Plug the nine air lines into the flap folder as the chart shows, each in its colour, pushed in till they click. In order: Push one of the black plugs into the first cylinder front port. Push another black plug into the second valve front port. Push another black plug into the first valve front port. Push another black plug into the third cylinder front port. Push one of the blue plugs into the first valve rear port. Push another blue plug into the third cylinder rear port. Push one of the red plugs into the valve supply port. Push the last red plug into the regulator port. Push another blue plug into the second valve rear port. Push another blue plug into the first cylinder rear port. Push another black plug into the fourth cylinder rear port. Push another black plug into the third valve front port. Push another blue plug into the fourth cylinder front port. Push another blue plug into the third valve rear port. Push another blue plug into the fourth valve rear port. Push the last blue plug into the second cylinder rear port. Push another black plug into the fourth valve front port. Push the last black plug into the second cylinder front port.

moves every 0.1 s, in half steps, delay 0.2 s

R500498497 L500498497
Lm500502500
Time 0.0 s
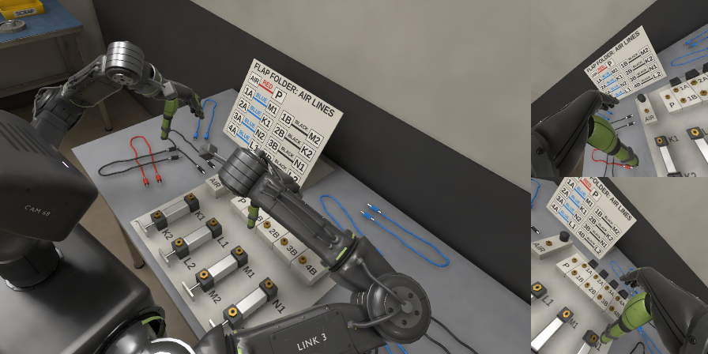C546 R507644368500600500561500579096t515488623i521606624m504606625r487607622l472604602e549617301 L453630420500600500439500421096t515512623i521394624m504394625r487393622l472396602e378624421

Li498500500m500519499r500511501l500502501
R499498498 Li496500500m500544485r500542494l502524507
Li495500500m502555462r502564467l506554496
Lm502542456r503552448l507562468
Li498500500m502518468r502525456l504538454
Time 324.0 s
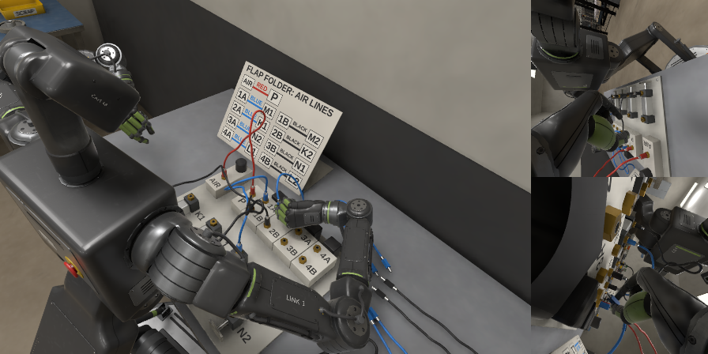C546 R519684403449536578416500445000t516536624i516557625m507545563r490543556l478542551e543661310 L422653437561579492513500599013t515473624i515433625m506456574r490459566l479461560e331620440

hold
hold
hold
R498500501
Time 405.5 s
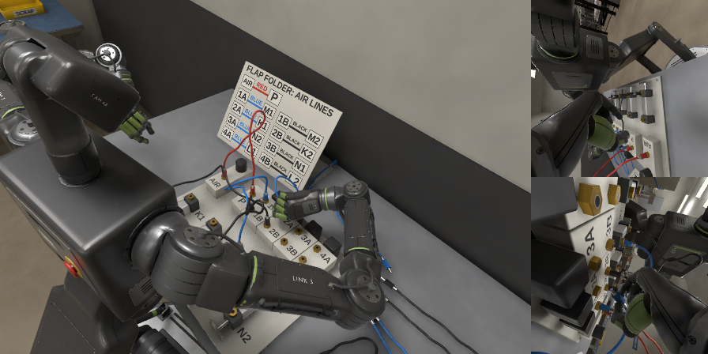C546 R517683405441546567425500434003t517534606i518558608m506545563r489543556l478542551e548650320 L422653437561579492513500599013t515473624i515433625m506456574r490459566l479461560e331620440

Rt502507497
hold
hold
hold
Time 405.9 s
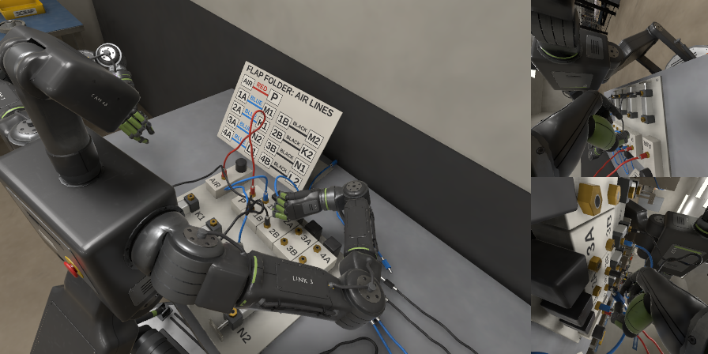C546 R517683405441546567425500434003t518534606i518558608m506545563r489543556l478542551e548650320 L422653437561579492513500599013t515473624i515433625m506456574r490459566l479461560e331620440

hold
hold
hold
hold
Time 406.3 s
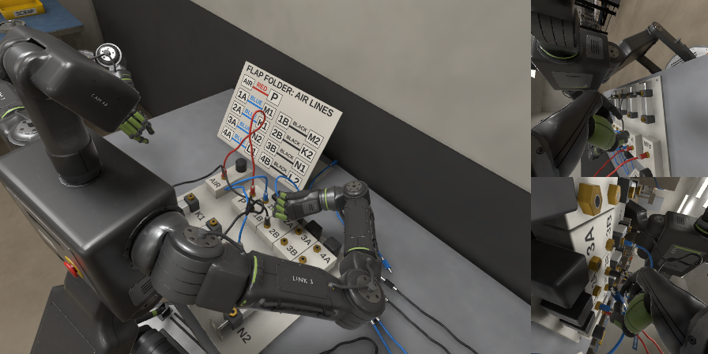C546 R517683405441546567425500434003t519534606i518558608m506545563r489543556l478542551e548650320 L422653437561579492513500599013t515473624i515433625m506456574r490459566l479461560e331620440

hold
hold
hold
hold
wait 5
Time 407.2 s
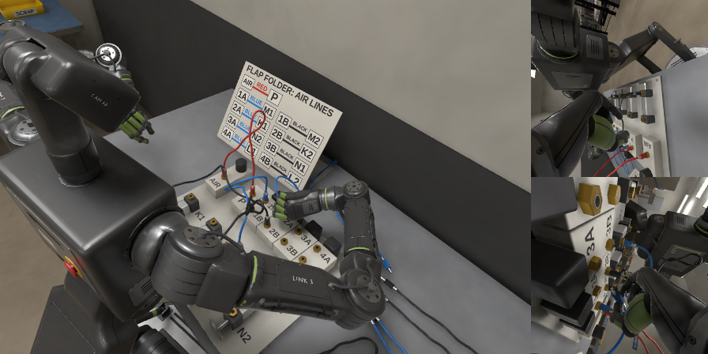C546 R517683405441546567425500434003t519534606i518558608m506545563r489543556l478542551e548650320 L422653437561579492513500599013t515473624i515433625m506456574r490459566l479461560e331620440

hold
Rt499507497
hold
hold
hold
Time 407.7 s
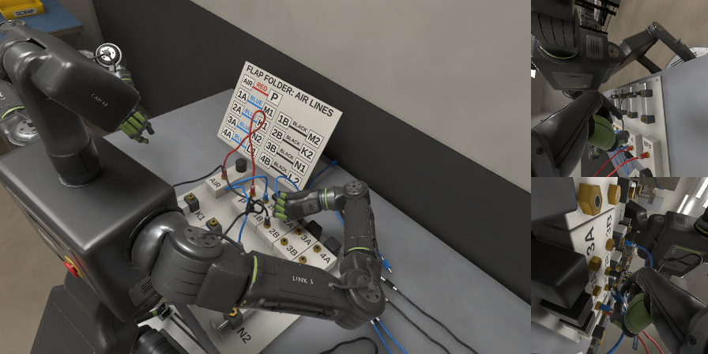C546 R517683405441546567425500434003t518534606i518558608m506545563r489543556l478542551e548650320 L422653437561579492513500599013t515473624i515433625m506456574r490459566l479461560e331620440

hold
R502504524504498502500e488522532
R506510550504496502500
R507514557501496502500i502492496
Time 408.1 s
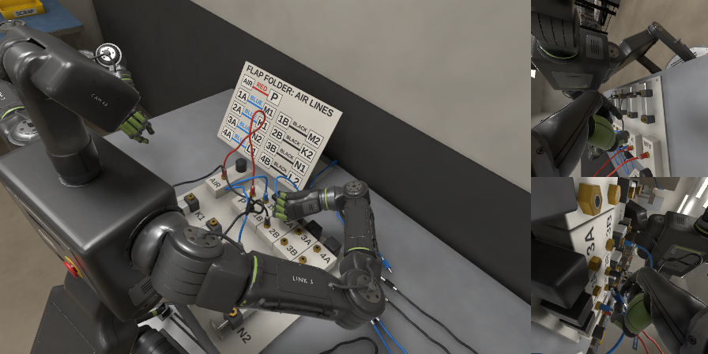C546 R517683406441546567425500434003t518534606i518558608m506545563r489543556l478542551e548650320 L422653437561579492513500599013t515473624i515433625m506456574r490459566l479461560e331620440

R509514550t500509496i502490495
R506514529t500510495i502489494
R502514506t501512494i502488493
R502514493t501513493i503487492
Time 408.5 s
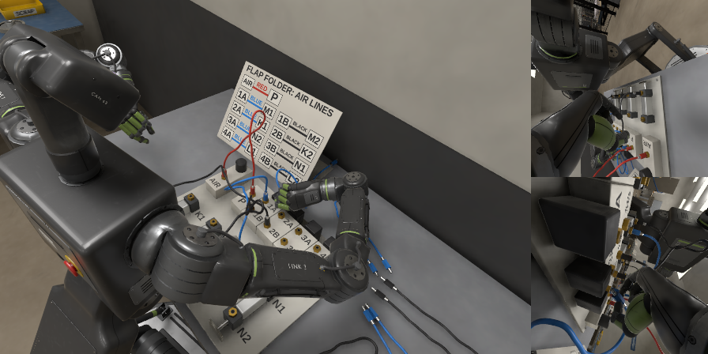C546 R519687417439544566427500432003t518534606i519557608m506545563r489543556l478542551e544654333 L422653437561579492513500599013t515473624i515433625m506456574r490459566l479461560e331619440

R505512490
R508506491
R509500489
R508496491
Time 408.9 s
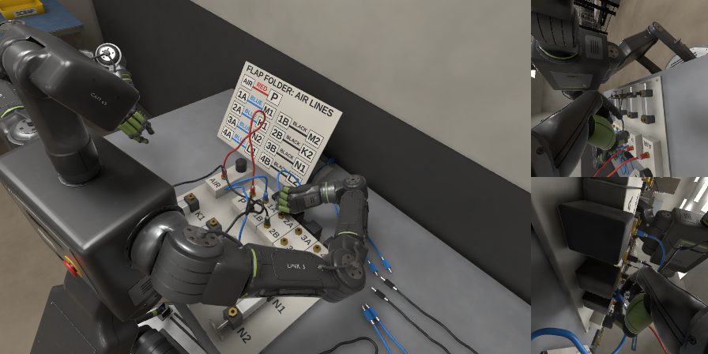C546 R520690417439544566427500432002t518534606i518557608m506545563r489543556l478542551e543655334 L422653437561579493513500599013t515473624i515433625m506456574r490459566l479461560e330619439

R503492492
R503492492
R503492492
R506492492
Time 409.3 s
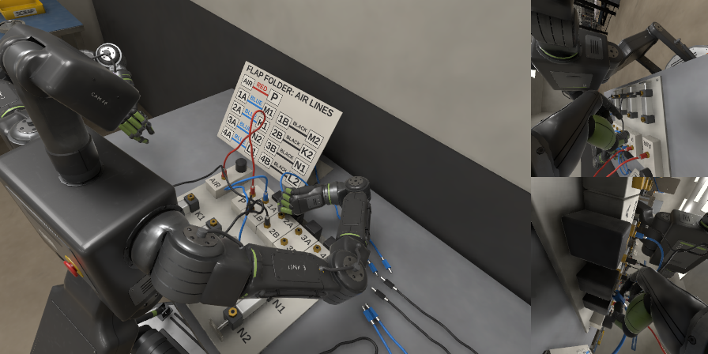C546 R521689415439544566426500432002t518534606i518557608m506545563r489543556l478542551e544655333 L422653437561579492513500599013t515473624i515433625m506456574r490459566l479461560e331619439

R508492491t501514492i503486491
R508494491i503485490
R507494489
R507494489
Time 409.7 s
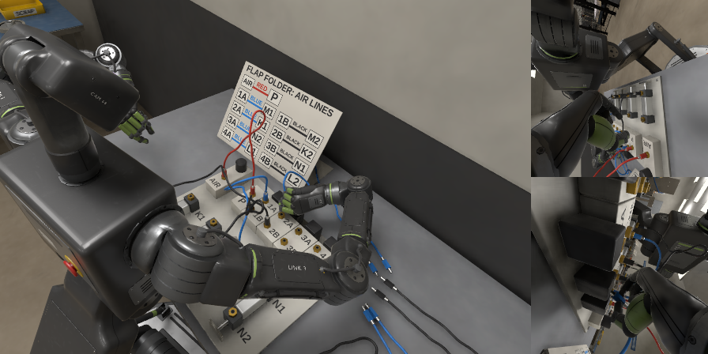C546 R522688414439544566427500432002t518535605i518557608m506545563r489543556l478542551e544655332 L422653437561579492513500599013t515473624i515433625m506456574r490459566l479461560e330619439

R509496489
R509498489
R509498489
R511498488
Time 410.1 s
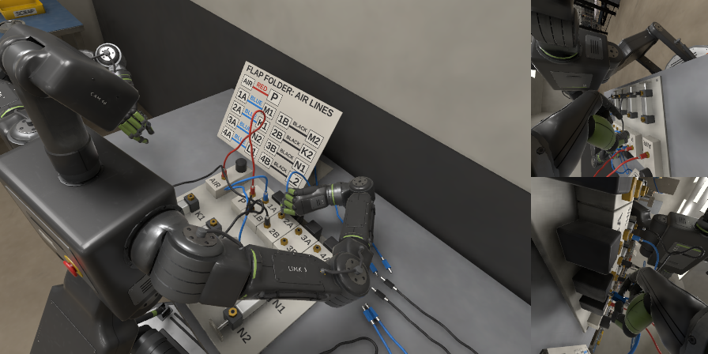C546 R523687413439544566427500432001t517535605i519557608m506545563r489543556l478542551e545654331 L422653437561579492513500599013t515473624i515433625m506456574r490459566l479461560e330619439

R511500488
hold
R506500492
hold
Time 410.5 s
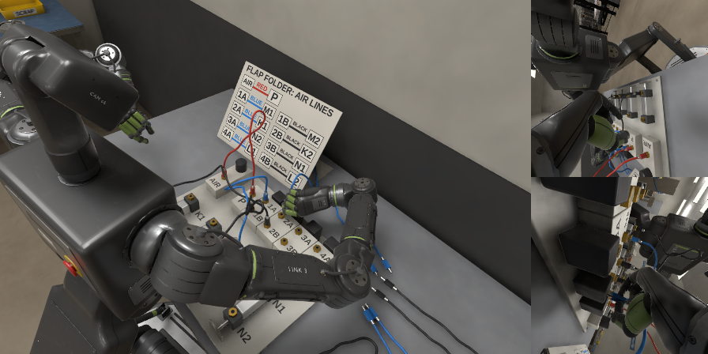C546 R524687412439543566427500432002t517535606i519557608m506545563r489543556l478542551e545654330 L422653437561579492513500599013t515473624i515433625m506456574r490459566l479461560e331619440

hold
R503488495
R500478494501500502500
R487482479511496509500e496516480
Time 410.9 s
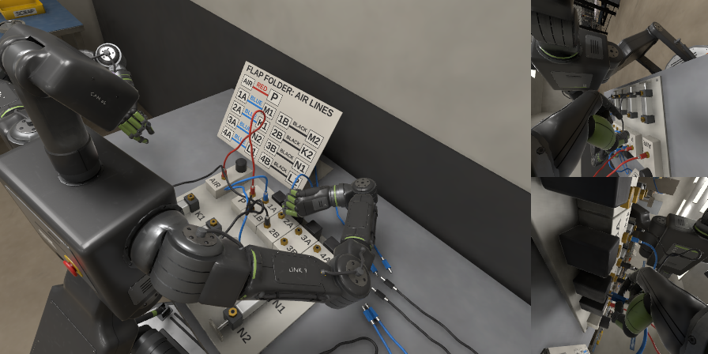C546 R524687412439544566427500432002t517535606i519557608m506545563r489543556l478542551e545654330 L422653437561579492513500599013t515473624i515433625m506456574r490459566l479461560e331619440

R473496465520494517500t503512495i502487492m500500499e474556470
R469504464515496514500t502507497i501491494r500501499e471558467
R473504468507498505500t501506498i501492495
R485502479t500506498i501493496
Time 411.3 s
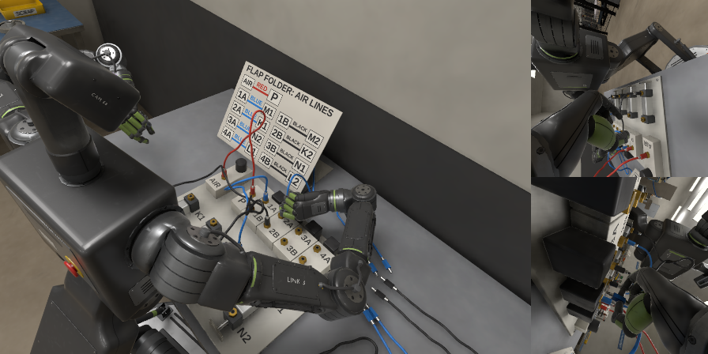C546 R520684407434532568428500430002t518535606i518557608m506545562r489543556l478542551e543659326 L422653437561579492513500599013t515473624i515433625m506456574r490459566l479461560e331619440

hold
Rr500499500
hold
hold
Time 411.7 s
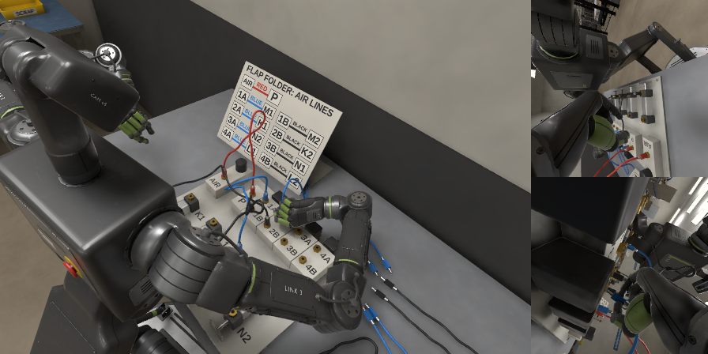C546 R518685404434531568428500430003t518534607i518557608m506545562r490544555l478542551e541663321 L422653437561579492513500599013t515473624i515433625m506456574r490459566l479461560e331619440

hold
hold
hold
R499498498
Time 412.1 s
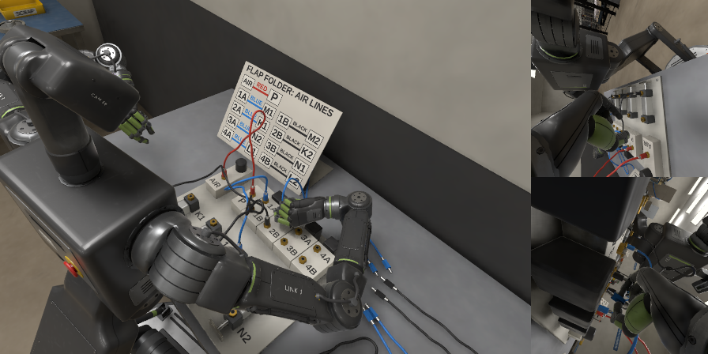C546 R518685404433531568429500430003t518533607i518557608m506545562r490543556l478542551e541663321 L422653437561579492513500599013t515473624i515433625m506456574r490459566l479461560e331619440

hold
hold
hold
hold
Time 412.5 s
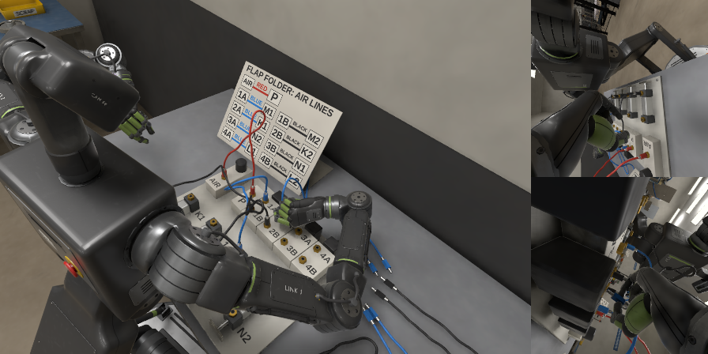C546 R518685404434531568429500430003t518533607i518557608m506545562r490543556l478542551e541663321 L422653437561579492513500599013t515473624i515433625m506456574r490459566l479461560e331619440

hold
hold
hold
hold
